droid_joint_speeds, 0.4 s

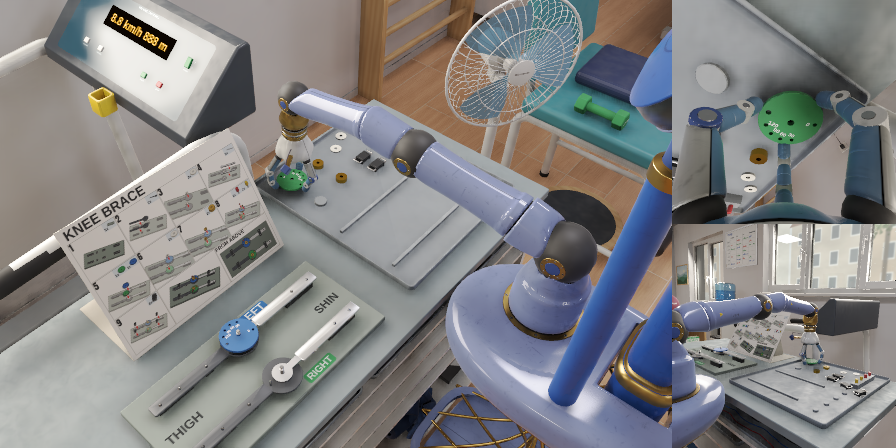R joints -3 74 -8 26 8 78 0, 729 16 29, 4 0 -100, 100 0 4, 72, tips 0 -35 146, 42 24 147, -42 24 147. Torso joints 538. Base. Camera -133 888 1138, 44 -53 -72, -76 -65 1

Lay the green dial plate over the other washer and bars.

[-0.03, -0.12, -0.03, 0.23, 0.02, -0.10, 0.21, 0.59, 0.000, 0.000, 0.000, 0.000, 0.000, 0.000, 0.000, 0.000, 0.000, 0.000, 0.000, 0.000, 0.000]
